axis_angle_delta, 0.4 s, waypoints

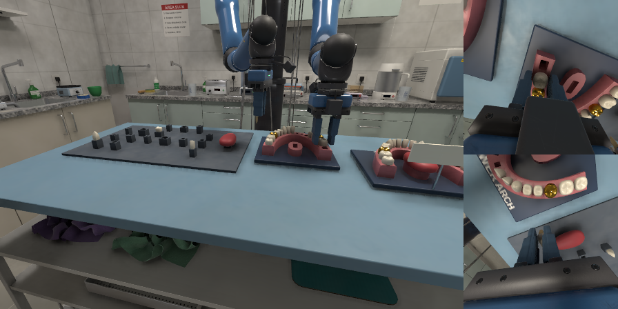R 528 8 1017, 0 0 -100, 98 -21 0, 13. L 600 196 960, 0 0 -100, 16 -99 0, 32. Base. Camera 1211 76 1151, -90 -21 -38, -22 97 0

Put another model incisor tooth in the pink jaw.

right position: 0.0 0.0 0.0; gripper: 0.0
left position: 0.1 0.0 3.0; rotation: -0.10 0.99 0.00 0.7
base: 0.0 0.0 0.0
